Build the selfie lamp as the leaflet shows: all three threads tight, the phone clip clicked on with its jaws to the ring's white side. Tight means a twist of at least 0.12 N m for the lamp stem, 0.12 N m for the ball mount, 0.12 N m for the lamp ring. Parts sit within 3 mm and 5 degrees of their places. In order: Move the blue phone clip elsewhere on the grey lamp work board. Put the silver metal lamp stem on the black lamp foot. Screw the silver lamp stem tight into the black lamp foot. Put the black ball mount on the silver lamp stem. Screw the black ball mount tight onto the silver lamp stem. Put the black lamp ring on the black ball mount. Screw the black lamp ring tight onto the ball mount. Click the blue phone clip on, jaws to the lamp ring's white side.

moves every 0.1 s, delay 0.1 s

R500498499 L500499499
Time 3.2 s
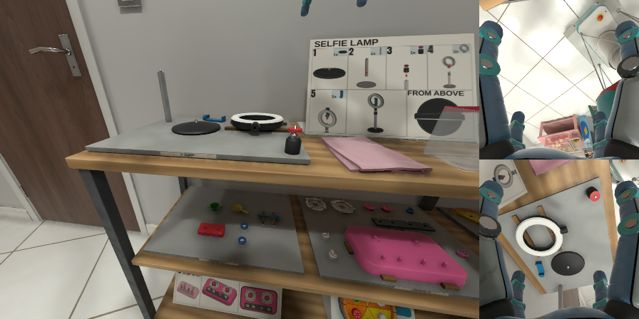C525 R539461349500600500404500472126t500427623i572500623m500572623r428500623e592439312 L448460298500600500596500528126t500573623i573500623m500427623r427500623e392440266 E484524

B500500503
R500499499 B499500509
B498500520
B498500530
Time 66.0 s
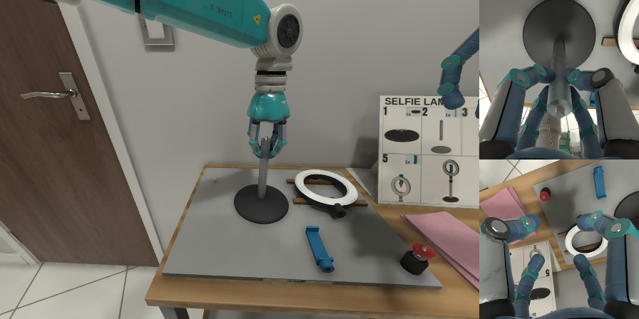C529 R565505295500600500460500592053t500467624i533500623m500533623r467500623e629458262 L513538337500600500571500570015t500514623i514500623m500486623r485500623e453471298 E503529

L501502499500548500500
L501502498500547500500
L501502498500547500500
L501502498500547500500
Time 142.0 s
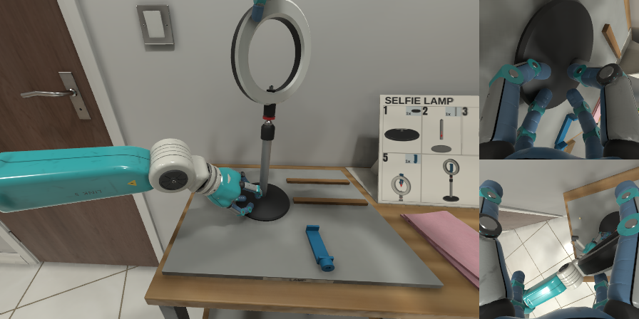C529 R499468342476580555533560427126t500427623i573500623m500574622r427500623e576451293 L504568333564566540502447585028t500521623i521500623m500480623r479500623e406521280 E503529

R504500544
R520500537m500498501
R533499525
R543498512
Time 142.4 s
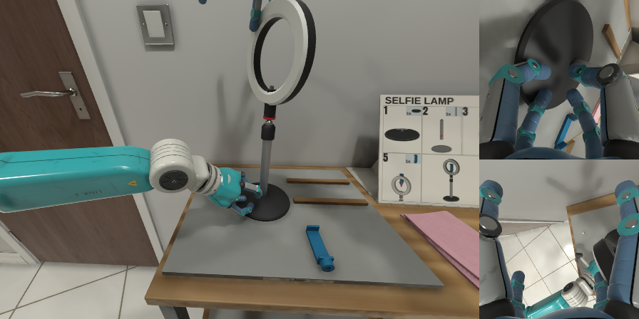C529 R500469361476580554533560427126t500427623i573500623m500574623r427500623e568451293 L504568333564566540502447585028t500521623i521500623m500480623r479500623e407521280 E503529

R545497496e542503496
R540496480e546500492 Li505500502
R527496468e541501490
R512498459 L498506499
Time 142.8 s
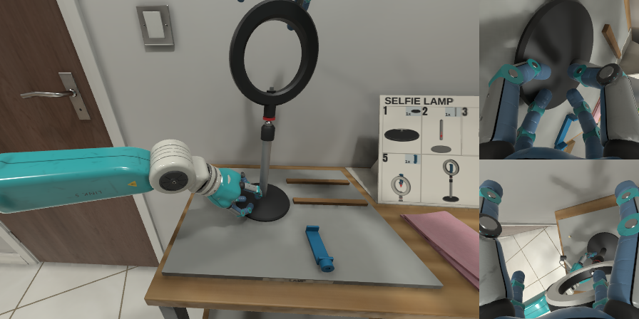C529 R518468357476580555533560427126t500427623i573500623m500571624r427500623e584452292 L504568333564566540502447585028t500521623i521500623m500479623r479500623e406521279 E503529

R495498457
R479498462m500502499
R466497473
R457499487 Li505500503
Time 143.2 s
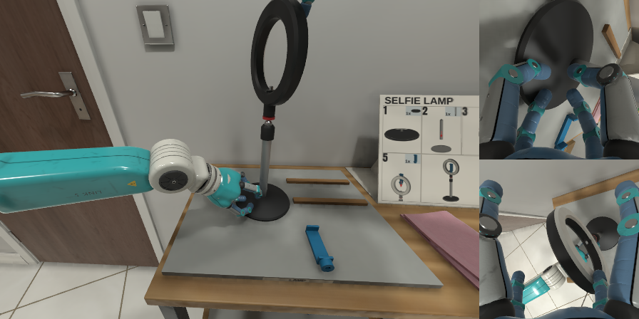C529 R514468341476580555533560427126t500427623i573500623m500572623r427500623e591452289 L504568333564566540502447585028t500521623i521500623m500479623r479500623e406521280 E503529

R456499502
R462500517m500501500
R474499531 Lm500486504
R488499541
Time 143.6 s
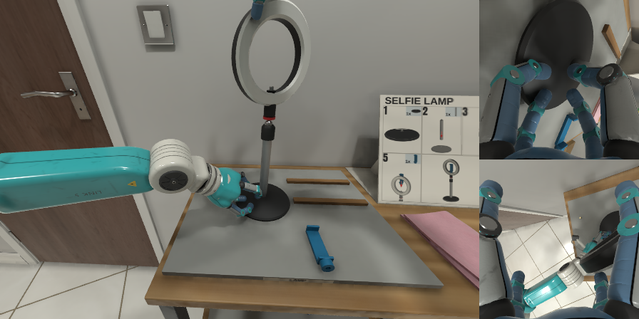C529 R498468342476580555533560427126t500427623i573500623m500574622r427500623e576450293 L504568333564566540502447585028t500521623i520500623m500479623r479500623e407521280 E503529

R504499543m500498501
R519498538m500497501 Li506500502
R532498528m500497501
R541498515m500497501
